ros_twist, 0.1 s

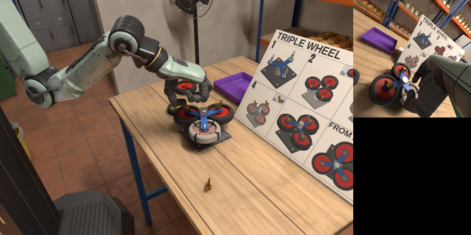R 585 -184 970, 7 -1 -100, 100 1 7, 10, tips 22 36 128, 23 77 131, 8 52 90, -14 48 80. Camera 476 -818 1377, 8 82 -57, 98 -16 -9

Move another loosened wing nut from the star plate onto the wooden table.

twist: {linear: {x: 0.003, y: 0.092, z: -0.030}, angular: {x: -0.02, y: 0.01, z: 0.43}}
gripper: {position: 0.009}
thumb: {thumb_x: 0.000, thumb_y: 0.000, thumb_z: 0.000}
index: {index_x: 0.000, index_y: 0.000, index_z: 0.000}
middle: {middle_x: 0.000, middle_y: 0.000, middle_z: 0.000}
ring: {ring_x: 0.000, ring_y: 0.000, ring_z: 0.000}
